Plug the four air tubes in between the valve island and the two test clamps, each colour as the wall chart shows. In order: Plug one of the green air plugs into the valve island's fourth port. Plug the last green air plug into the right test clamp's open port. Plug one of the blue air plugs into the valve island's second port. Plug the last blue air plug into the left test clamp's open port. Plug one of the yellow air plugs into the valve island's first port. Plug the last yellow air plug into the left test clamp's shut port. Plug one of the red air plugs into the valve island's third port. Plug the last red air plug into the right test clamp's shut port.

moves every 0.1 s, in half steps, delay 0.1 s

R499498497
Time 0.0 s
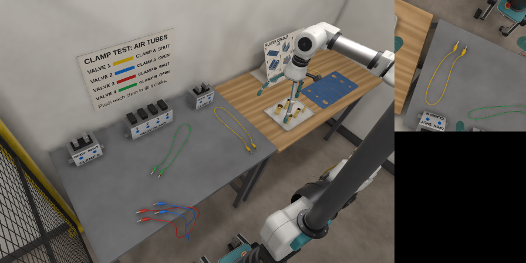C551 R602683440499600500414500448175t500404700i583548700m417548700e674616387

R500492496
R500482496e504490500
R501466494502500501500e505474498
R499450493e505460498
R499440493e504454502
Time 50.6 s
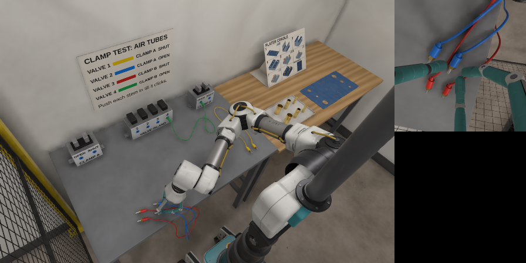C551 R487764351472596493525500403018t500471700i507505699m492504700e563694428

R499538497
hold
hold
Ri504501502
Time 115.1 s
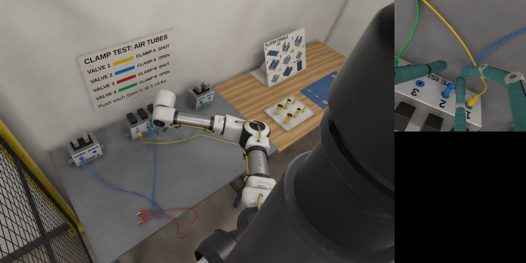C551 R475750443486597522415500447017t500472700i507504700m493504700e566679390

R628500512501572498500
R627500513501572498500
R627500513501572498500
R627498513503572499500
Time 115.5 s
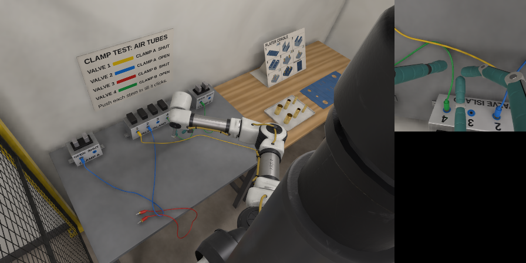C551 R498751446497597526401500487017t500472700i507504700m493504700e581678387

R627496513503572499500
R626496512500572500500
R626496515500572500500
R626498515501572498500
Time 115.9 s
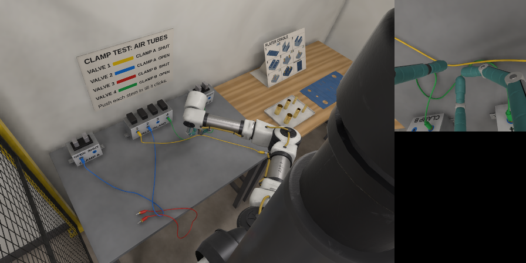C551 R520750449508596526405500530017t500472700i507504700m493504700e592677383

R626498515501570498500e545482479
R626496515501570498500
R628494516501570498500
R628496516501572498500
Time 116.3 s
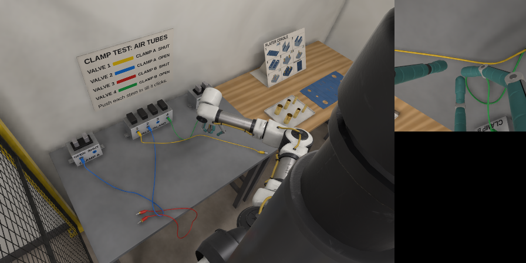C551 R543751452518596521425500567017t500472700i507504700m493504700e600674379

R628496516501572498500
R626498515501572498500
R628498516499572497500
R627498518499570497500
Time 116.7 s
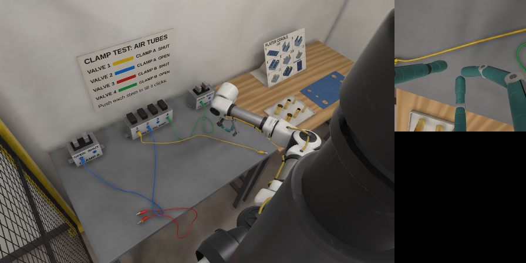C551 R566751455526596511460500592017t500472700i507504700m493504700e605672376

R620498518499566497500
R609498516502558497500
R580498509502542497500
R550496504501526498500
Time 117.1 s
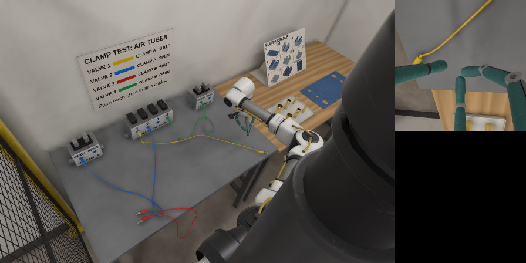C551 R586751458529596500498501600017t500472700i507504700m493504700e607672375

hold
hold
hold
B499500500
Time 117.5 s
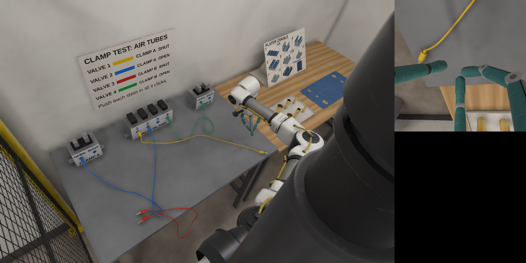C551 R591751458529596498506501600017t500472700i507504700m493504700e607672375

B490500500
B475499500
B461498501
B455497501
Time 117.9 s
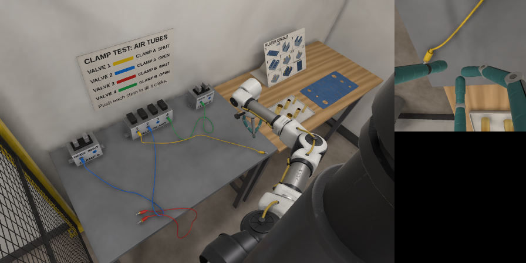C551 R594751453530595498505501600017t500472700i507504700m493504700e610672371

B458497500
B470498500
hold
hold
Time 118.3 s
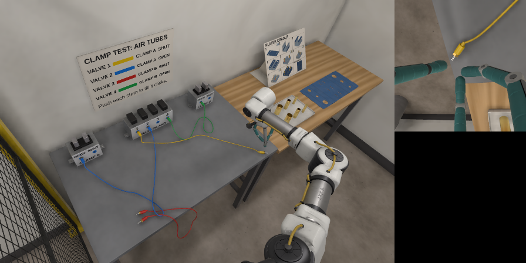C551 R605751441529596498505500600017t500472700i507504700m493504700e620672358

hold
hold
hold
hold
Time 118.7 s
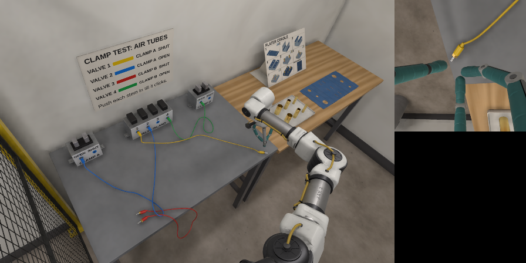C551 R604751442529596498505500600017t500472700i507504700m493504700e620672358

hold
R500502496500502500500
R503508495500504500500
R505526496500506500500
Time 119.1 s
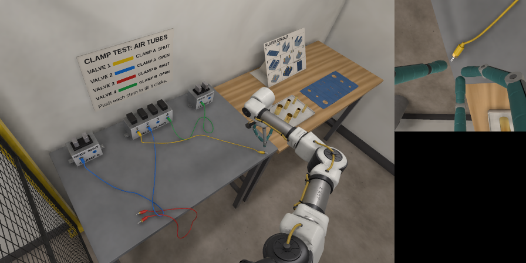C551 R604751442529596498506501600017t500472700i507504700m493504700e621672358

R506546499501508498500
R504564498
R499574497
R499572497502500501500
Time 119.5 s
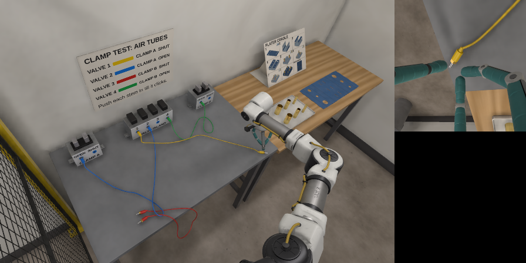C551 R605760442530595497510501600017t500472700i507504700m493504700e619674359

R499564497
R499546497
R498528496
hold
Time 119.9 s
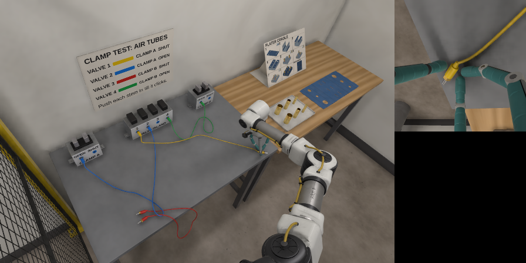C551 R605771442529596497510500600017t500472700i507504700m493504700e617678359

R500502496i502501501
Ri505502502
Rt500499500i507502502
Ri509503503
Rt500503500i499499501m503498500
Rt500505500i498498501m505497500
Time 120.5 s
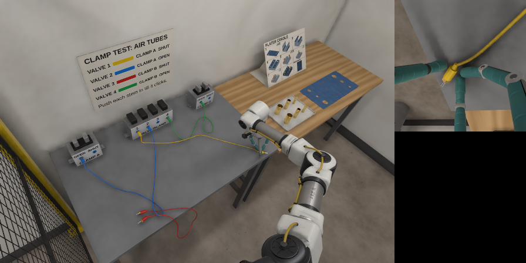C551 R605771442529596497509500600017t500471700i506504699m493504700e617679359

Rt500505500i497498501
Rt500505500i498498501m504498499
R502498494t500505500
Rt500505500
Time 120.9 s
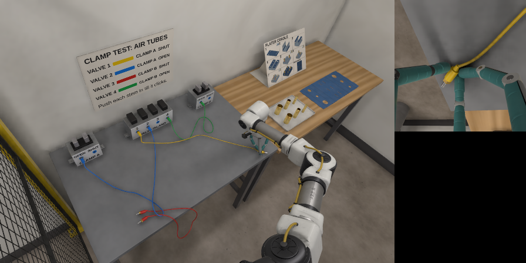C551 R605771442529596498509500600009t500477700i504502699m494502701e617679359

R502496494t500505499i493496497m511495496
Rt500510496i485491492m518491491
Rt500516494i479488489m524487488
R500492496t500510496i485492493m517491492
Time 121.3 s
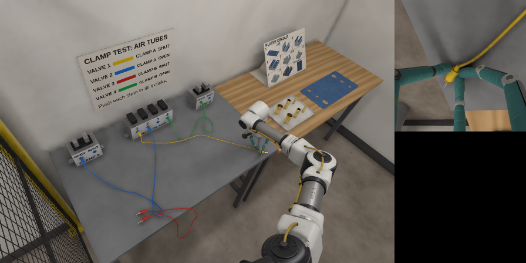C551 R605771442529596497509500600006t500480699i503501699m495501700e617679359

R499484497
R499472497
R499460497
R499448494
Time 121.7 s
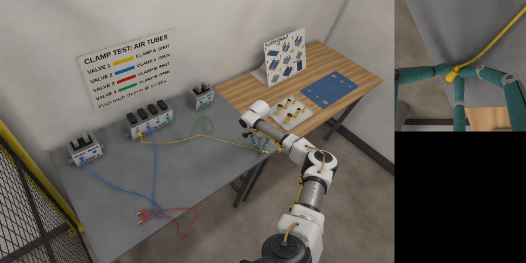C551 R605769442529596497509500600006t500480698i503501699m495501700e617678359

R497438493
R498434496
R499438497
R501450498
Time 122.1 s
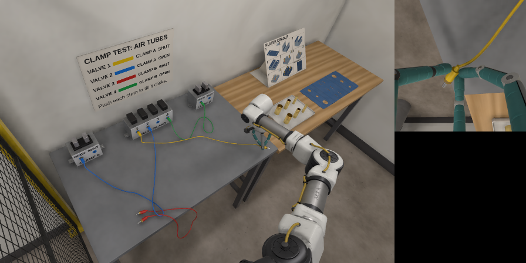C551 R605759441529596498509500600006t500480698i503501699m495501700e620675358

R499464497
hold
R499488497
R499494497
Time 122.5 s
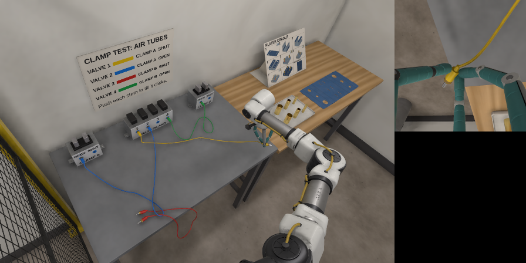C551 R605754442529596497509500600006t500480698i503501699m495501700e620673358

hold
hold
R498492496
R498488496
R498478496
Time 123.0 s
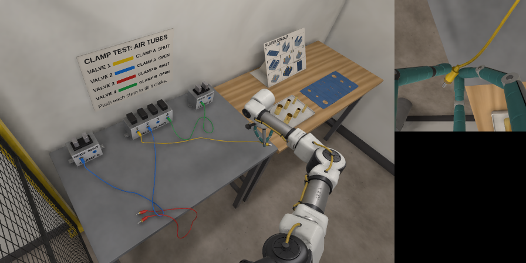C551 R605753442529596497509500600006t500480698i503501699m495501700e620673358

R495470492500498500500
R479472484500492500500
R457478474500484500500
R423488460500474500500e507490497
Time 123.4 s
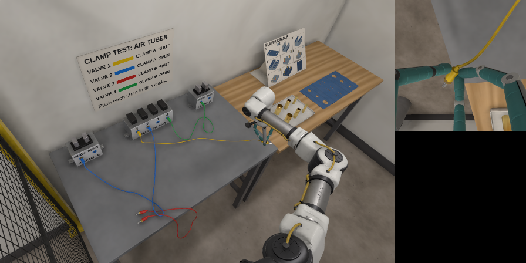C551 R603750441529596498507500600006t500480698i503501699m495501700e621672358

R398494448500464500500
R380498439500458500500
R376498434498456499500
R376498434498456499500
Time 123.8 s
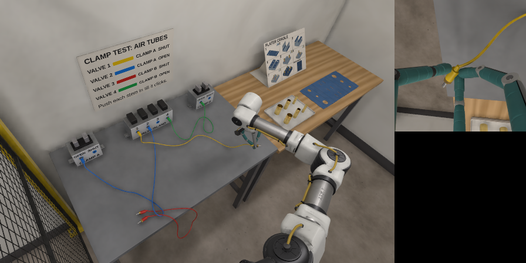C551 R586749433529595505486499599006t500480698i503501699m495501700e622671357

R378498435497456501500
R378498435499456502500
R379498436499456502500
R378498435500456500500
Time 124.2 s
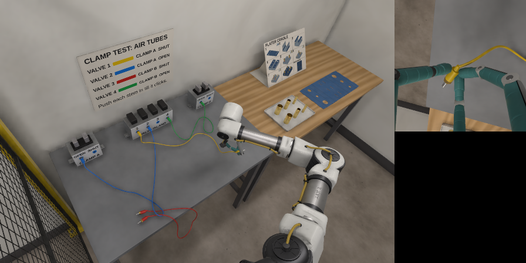C551 R565749422528595512460500592006t500480698i503501699m495501700e620673359

R376498434500456500500
R376498434500456500500e453518524
R378498435499456502500
R378498438499456502500
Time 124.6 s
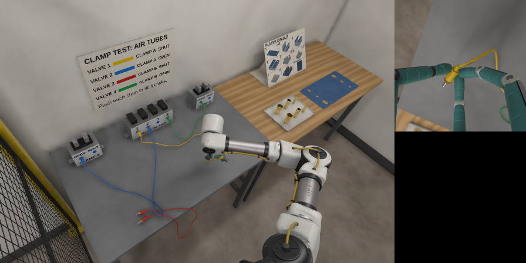C551 R543749412524595519437500578006t500480698i503501699m495501700e612677362

R377498437499454502500
R377498437500454500500
R377496437500454500500
R379498436500456500500
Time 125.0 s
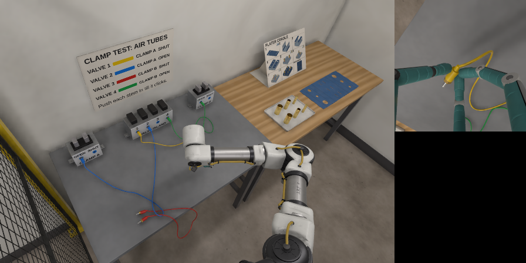C551 R522749401517595524418500558006t500480698i503501699m495501700e601681367

R379498436500456500500e419518519
R378498435500456500500e415516517
R378496435500456500500e412512514
R379498436499456502500e412514510
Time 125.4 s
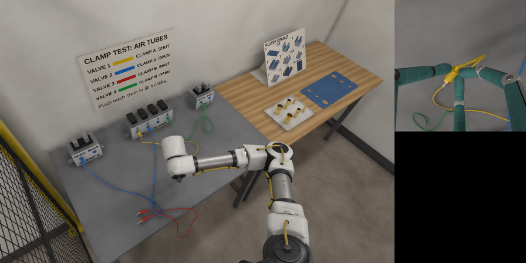C551 R500749391511595528406500534006t500480698i503501699m495501700e586685371

R380496439499454502500e412510507
R380498439501454503500e410510503
R378496438502454501500
R379498436502456501500
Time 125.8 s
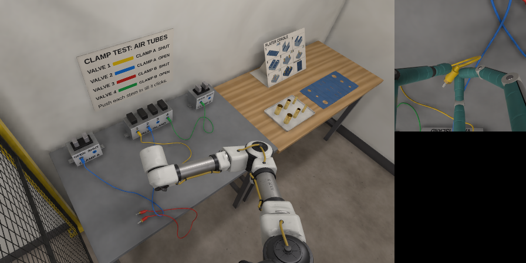C551 R479749381502596530400500508006t500480698i503501699m495501700e569687372

R379498436500456500500
R378498438500456500500
R378498438499454502500
R378498438501454503500e409492482
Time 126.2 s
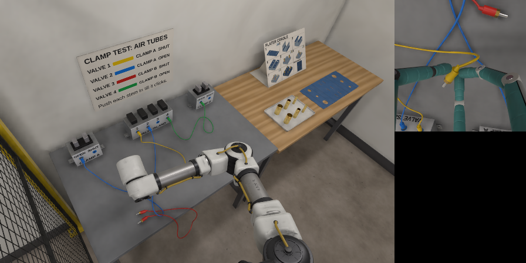C551 R457749370495596529402501481006t500480698i503501699m495501700e551689371

R380498439501454503500
R380498439502454501500
R380498439502456501500
R387500443500458500500
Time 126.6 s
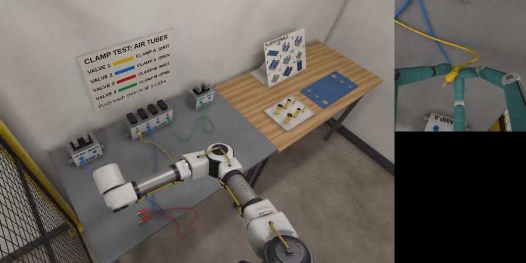C551 R436749360487595527411501455006t500480698i503501699m495501700e534687367

R397496450499462502500
R424496463501472503500
R454496475501482503500
R480498487
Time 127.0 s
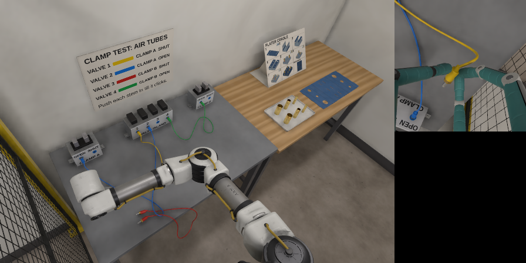C551 R419749352482595523422500438006t500480698i503501699m495501700e520686361

hold
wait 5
R501498498
hold
hold
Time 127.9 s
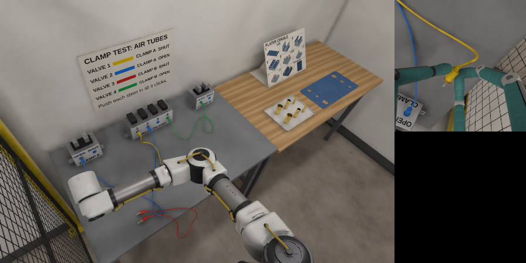C551 R417749351481595523423500436006t500480698i503501699m495501700e519686360

hold
hold
B507495500
B519486500
B531477500
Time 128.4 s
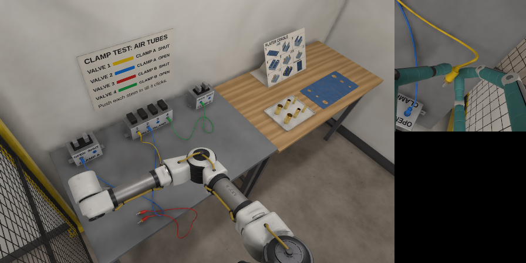C551 R417749352481595523423500436006t500480698i503501699m495501700e519686361

B539470499
B544466499
B545466500
R504498498 B540471500
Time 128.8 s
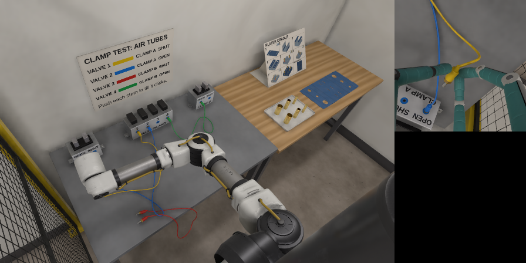C551 R418750372481595523423500436006t500480698i503501699m495501700e520686381

B531478500
B519487500
hold
hold
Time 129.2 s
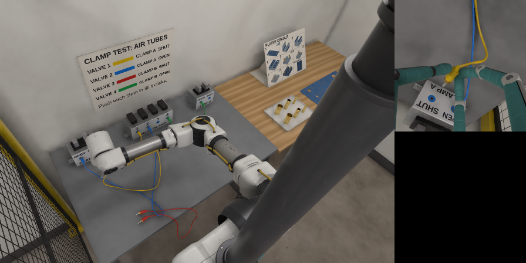C551 R419750390480595522423499436006t500480698i503501699m495501700e520686398

hold
R498498499501500498500
hold
hold
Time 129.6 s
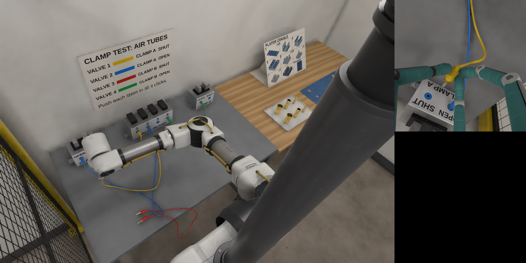C551 R417750388481595523423500436006t500480698i503501699m495501700e518686397

hold
hold
hold
hold
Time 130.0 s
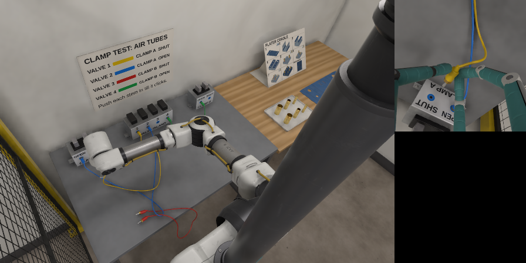C551 R418749389481595523423500436006t500480698i503501699m495501700e519686398

R496500502
R490502512
R472510532
R459516549
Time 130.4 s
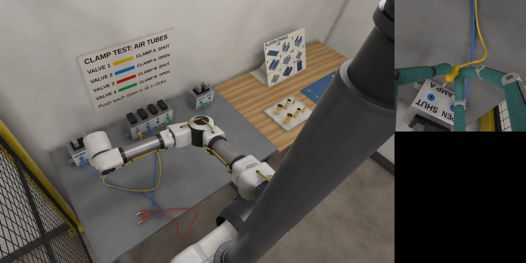C551 R418750390481595523423500436006t500480698i503501699m495501700e519686397

R447526563
R445532567
R452534559t500510498i485492493m518491492
R463530545t500512497i483490492m520490491
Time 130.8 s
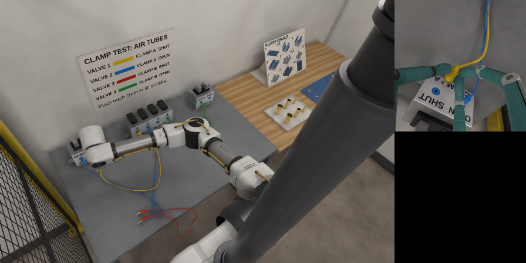C551 R410754400482596523423501436006t500480698i503501699m495501700e514685394

R477522528t500514496i481489490m522489489
R486512515t500515496i480489490m523488489
R494506506t500510497i486493493m517492492
hold
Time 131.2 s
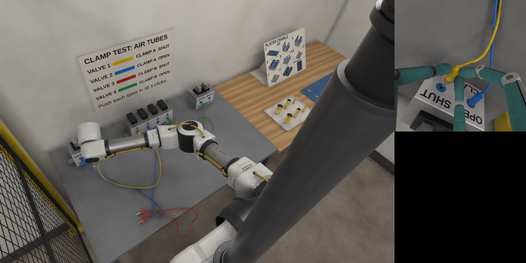C551 R404759406482596523423501436006t500480698i503501699m496501700e509686391

hold
hold
hold
R499500497508502505500
